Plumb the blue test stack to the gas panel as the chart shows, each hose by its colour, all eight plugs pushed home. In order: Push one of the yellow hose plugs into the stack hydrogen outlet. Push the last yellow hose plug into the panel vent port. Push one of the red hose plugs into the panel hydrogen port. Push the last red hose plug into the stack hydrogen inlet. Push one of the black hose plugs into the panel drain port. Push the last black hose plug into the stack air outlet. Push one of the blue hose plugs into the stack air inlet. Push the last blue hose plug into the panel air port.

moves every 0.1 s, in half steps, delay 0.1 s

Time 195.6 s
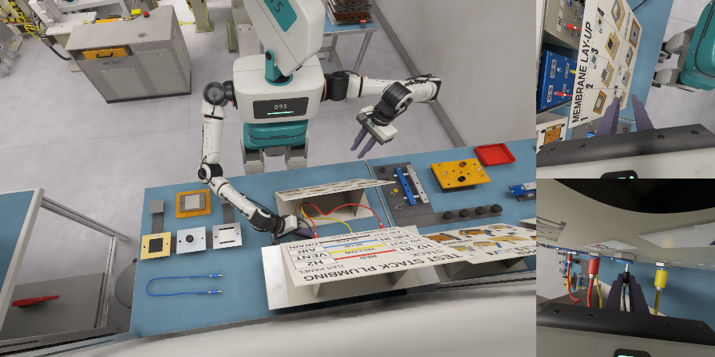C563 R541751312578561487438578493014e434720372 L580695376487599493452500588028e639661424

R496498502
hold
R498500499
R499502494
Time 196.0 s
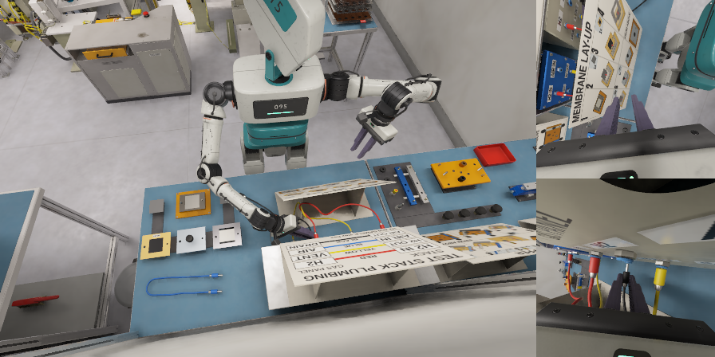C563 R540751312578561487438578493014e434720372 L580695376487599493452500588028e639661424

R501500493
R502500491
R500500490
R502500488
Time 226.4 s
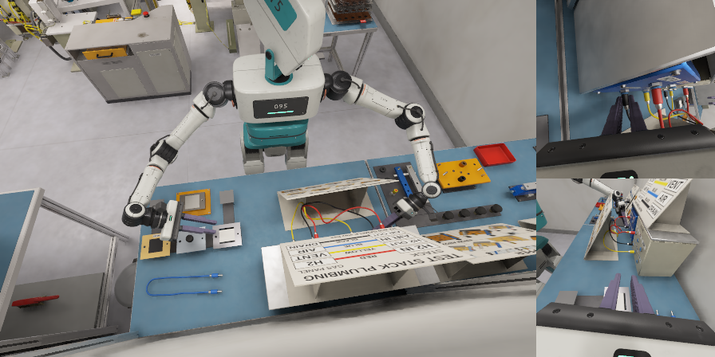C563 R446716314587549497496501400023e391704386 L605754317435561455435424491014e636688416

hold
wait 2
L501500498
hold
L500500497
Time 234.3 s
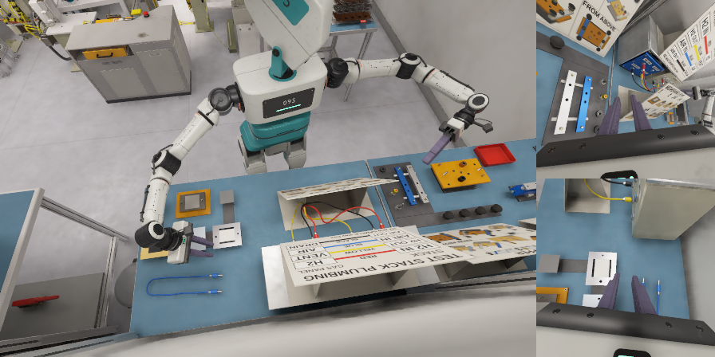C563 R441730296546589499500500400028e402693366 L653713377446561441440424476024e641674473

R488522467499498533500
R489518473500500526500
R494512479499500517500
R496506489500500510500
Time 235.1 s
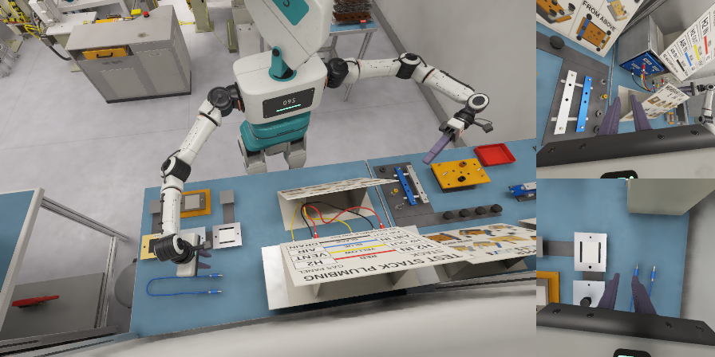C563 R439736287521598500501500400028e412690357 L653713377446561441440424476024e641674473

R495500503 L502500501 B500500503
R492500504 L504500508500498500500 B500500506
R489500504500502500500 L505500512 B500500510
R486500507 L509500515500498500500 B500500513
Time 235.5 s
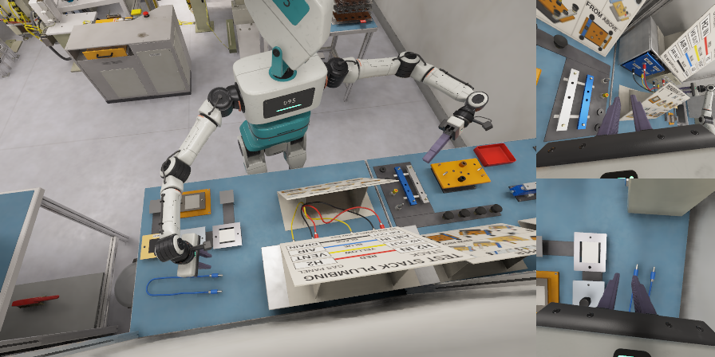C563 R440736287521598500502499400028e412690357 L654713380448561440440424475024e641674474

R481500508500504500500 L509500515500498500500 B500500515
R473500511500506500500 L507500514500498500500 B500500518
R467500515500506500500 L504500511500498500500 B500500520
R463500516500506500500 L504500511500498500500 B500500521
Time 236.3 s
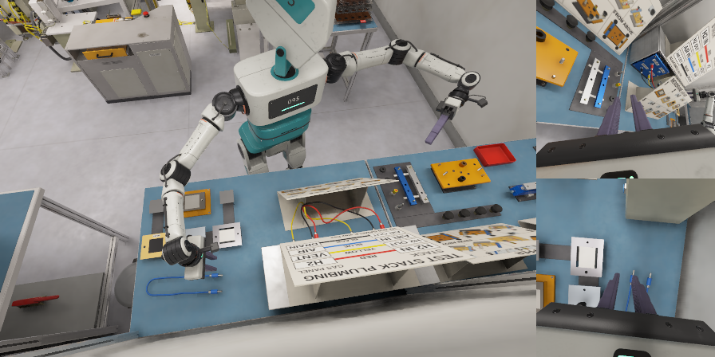C563 R445736285521598500505499400028e412690354 L664713402457561433444424467024e637673494

R454500519500508500500 L498500499 B500500519
R454500519500508500500 L499500494 B500500517
R456500516501508498500 L499500492 B500500515
R460500514501506498500 L498500490500502500500 B500500513
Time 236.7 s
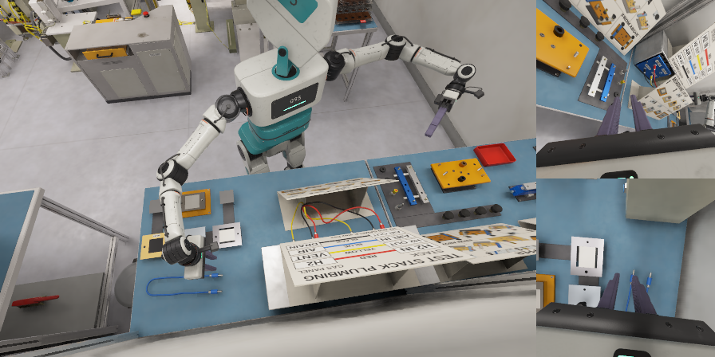C563 R444736286521598500504499400028e410689354 L666713411460561431446424464024e634673502

R466500513500506500500 L496500489 B500500510
R473500511 L496500486500502500500 B500500507
R477500509500504500500 L496500483500504500500
R481500508 L496500483
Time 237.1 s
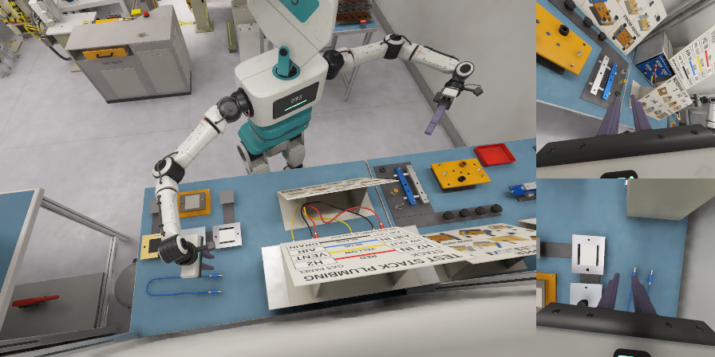C563 R442736286521598499503499400028e407687355 L667713413461561430447424463024e633673504

R485500506500502500500 L494500485500502500500
R492500504500502500500 L498498490
R496500502
hold
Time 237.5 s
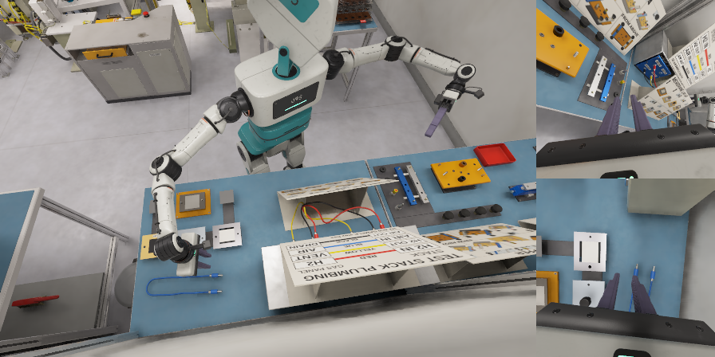C563 R439736288521598499501499400028e405686357 L666713410460561431446424464024e634674502

R500500500 L500500500
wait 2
R502516491
R504534480
R505554468
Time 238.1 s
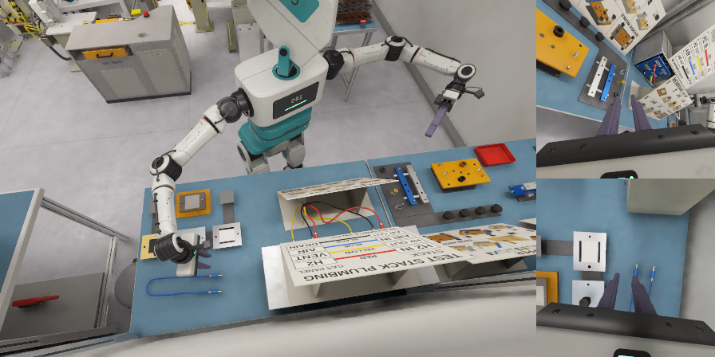C563 R439737287521598499501499400028e406686357 L666713410460560431446424464024e634674501

R506566461
R505560465
R503542474
R500522487
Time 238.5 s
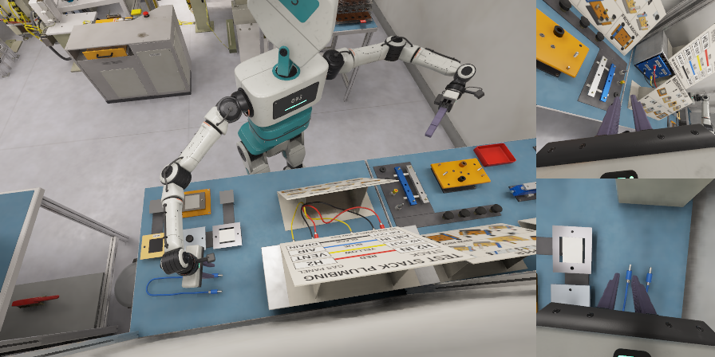C563 R440750280522598500502499400028e414692352 L666713410460561431446424464024e634674502

hold
hold
hold
R500510500
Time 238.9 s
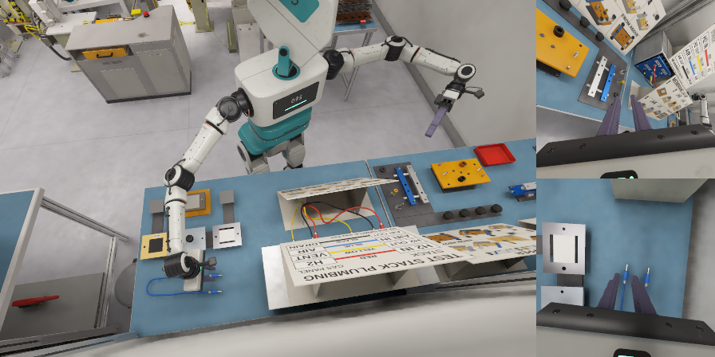C563 R440753278521598499502499400028e415693351 L666713410460561431446424464024e634674502

R500522500
R500534500
R497540500
R500534500
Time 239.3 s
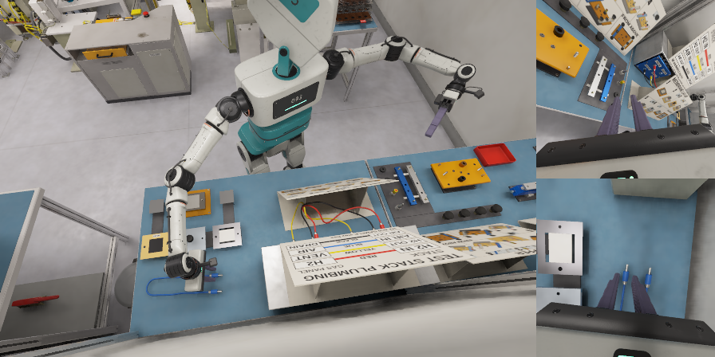C563 R440757278521598499501499400028e416694351 L666713410460561431446424464024e634674502

R500524500
R499514502
hold
hold
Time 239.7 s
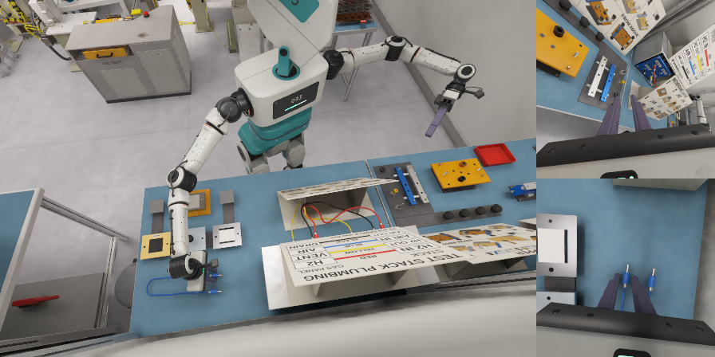C563 R440763278521598499501499400028e416696351 L666713410460561431446424464024e634674501

hold
hold
R498502499
R500506497
R501508498
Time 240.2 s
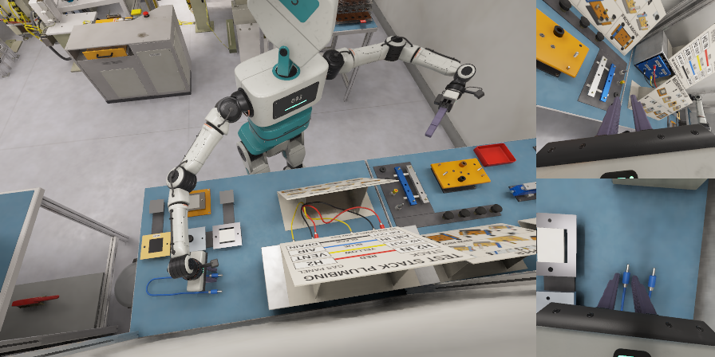C563 R440763278521598499501499400028e416696351 L666713410460561431446424464024e634674501

R502508501
R499508502
R500500500
hold
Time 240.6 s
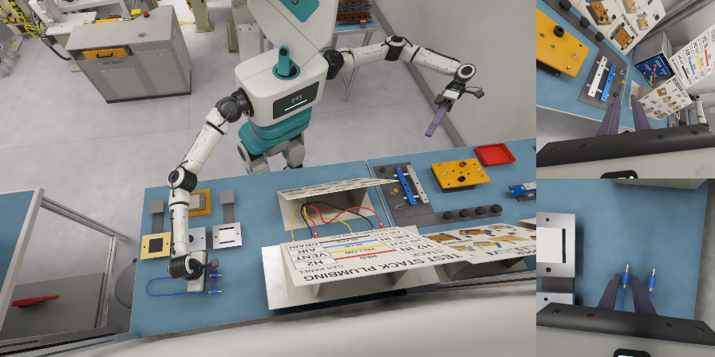C563 R440764278521598499501498400028e417697351 L666713410460560431446424464024e634674501

hold
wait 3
R499502502
hold
hold
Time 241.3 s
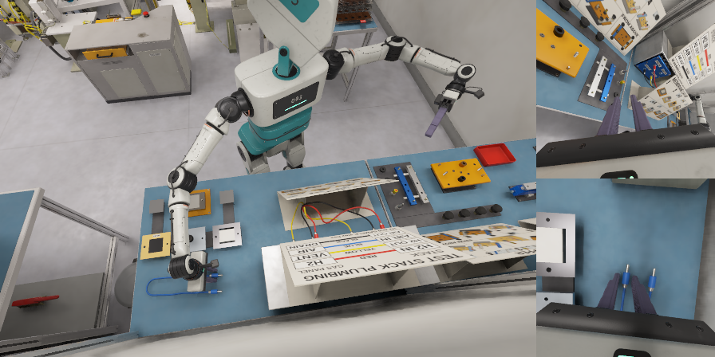C563 R440764278521598499501499400028e417697351 L666713410460561431446424464024e634674502

R500502500502500501472
hold
hold
hold
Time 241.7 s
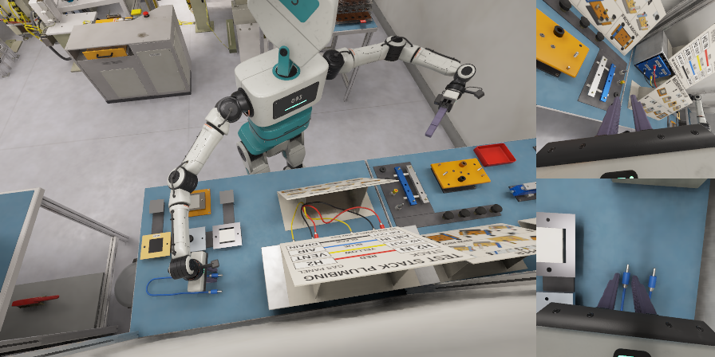C563 R440764278521598499501499400027e417697351 L666713410460561431446424464024e634674502

hold
hold
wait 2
R500486500
R501466498
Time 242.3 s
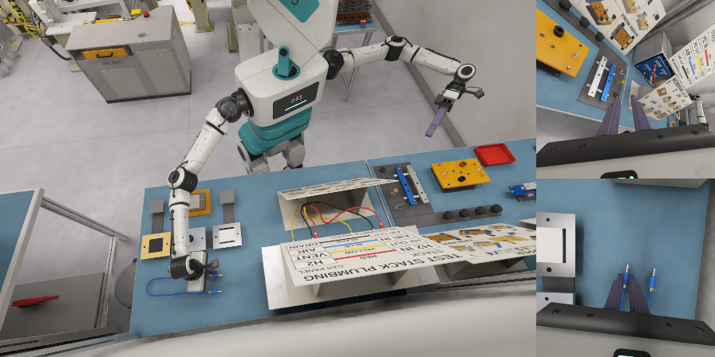C563 R440764278521598499501499400014e417697351 L666713410460561431446424464024e634674501

R505444494500500497500
R509430492499500494500
R512422492499500492500
R516422493500502487500
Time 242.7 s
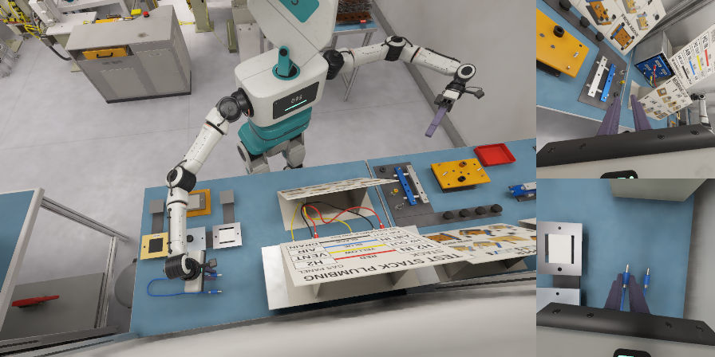C563 R441753277523597499502499400014e417693350 L666713410460561431446424464024e634674502

R520424491500502484500
R525424492501502483500
R526424493501502483500
R525424492500502482500
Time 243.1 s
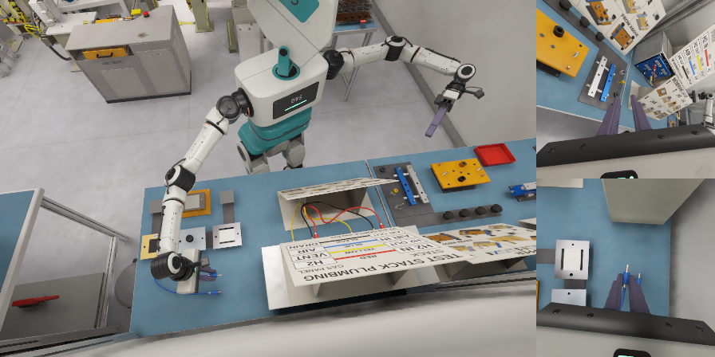C563 R445736275533594499500499400014e418688347 L666713410460561431446424464024e634674502

R525424492500502482500
R524426493500504482500
R524424493500504482500
R525422495500504482500
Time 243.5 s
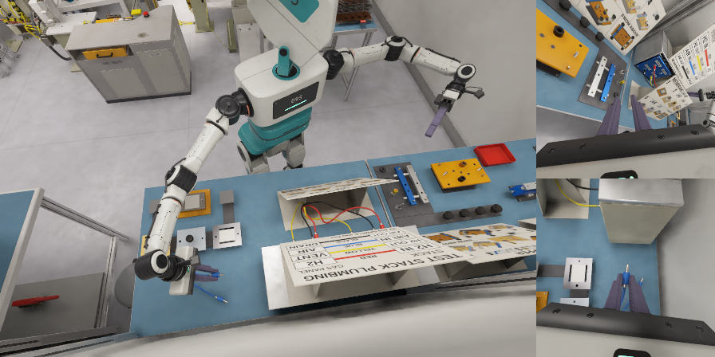C563 R450719274546589498498499400014e421683344 L666713410460561431446424464024e634674502

R530426501498508483500
R533428507498512483500
R532428508498516483500
R534426510497516482500e479500513
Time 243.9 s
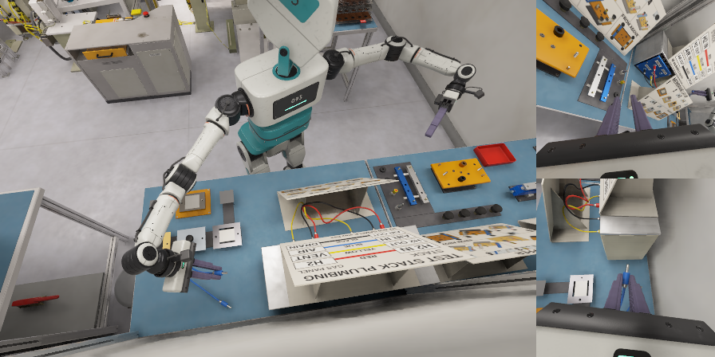C563 R456702274557582494491499400014e422680344 L666713410460561431446424464024e634674502

R534426510497516482500
R535426508497516482500
R535428508497516482500
R535428508497516482500
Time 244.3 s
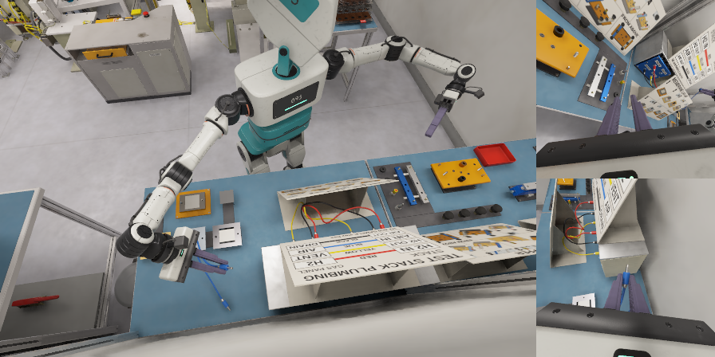C563 R464686276566574484478499402014e418679346 L666713410460561431446424464024e634674502

R534428510497518482500
R532428511497518482500
R531434513494520485500
R531438513493522486500
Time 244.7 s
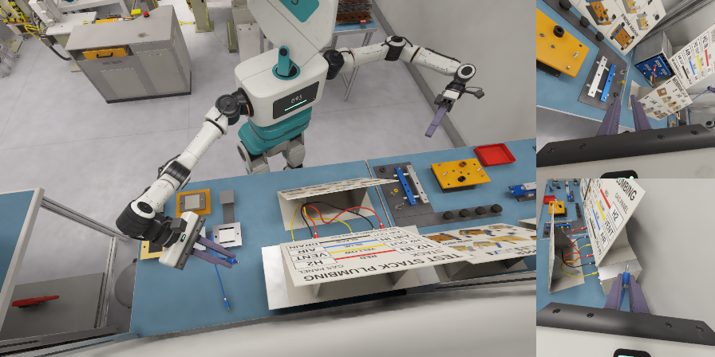C563 R471670278572564473465500406014e417680347 L666713410460561431446424464024e634674501

R531444515493524489500
R530448517493526489500e481498513
R529450519493528489500
R525450520494528492500
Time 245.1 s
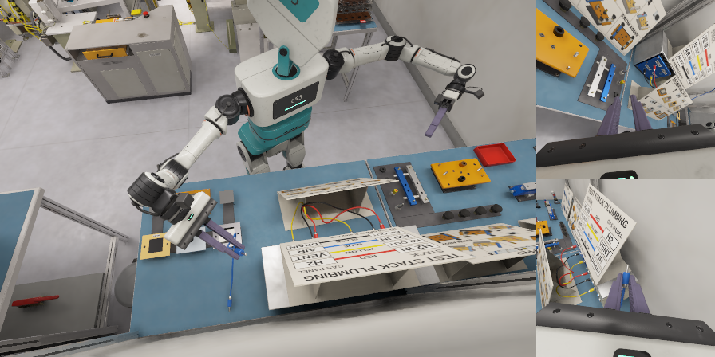C563 R478657281570556456448499415014e414680349 L666713410460561431446424464024e634674502

R526450519494526492500
R526450519492526491500
R525450520492528491500
R525450520492528491500
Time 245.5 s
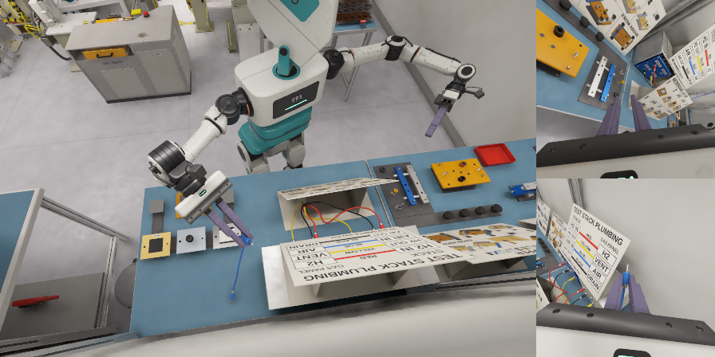C563 R483646286562549439431498428014e413678349 L666713410460561431446424464024e634674502

R523450519494528492500
R523452519494526492500
R523456522494528492500
R521464528494528492500
